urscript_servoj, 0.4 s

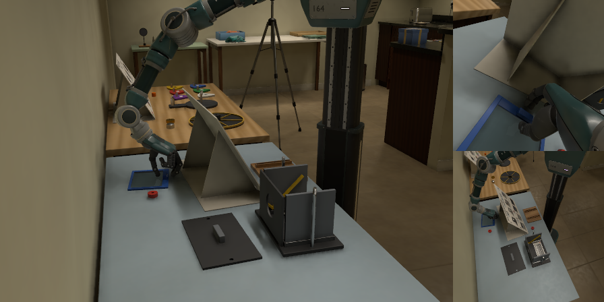R joints 48 54 -108 44 137 -69 -159, 328 -439 24, 1 0 -100, -61 79 -1, 33, tips 15 23 124, 24 71 125, 7 71 125, -10 40 66, -21 39 60. Torso joints 901. Base. Camera 1371 460 575, -80 -50 -33, -53 85 -2
servoj([0.8364, 0.9435, -1.8769, 0.7731, 2.3829, -1.2109, -2.7837])
rq_move(166)
set_thumb([0.015, 0.023, 0.124])
set_index([0.024, 0.071, 0.125])
set_middle([0.007, 0.071, 0.125])
set_ring([-0.010, 0.040, 0.066])
set_little([-0.021, 0.039, 0.060])
set_torso([0.901])
set_base([0.000, 0.000, 0.0000])

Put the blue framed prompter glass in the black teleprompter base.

servoj([0.8359, 0.9404, -1.8760, 0.7667, 2.3837, -1.2139, -2.7852])
rq_move(188)
set_thumb([0.015, 0.028, 0.124])
set_index([0.024, 0.066, 0.125])
set_middle([0.007, 0.067, 0.125])
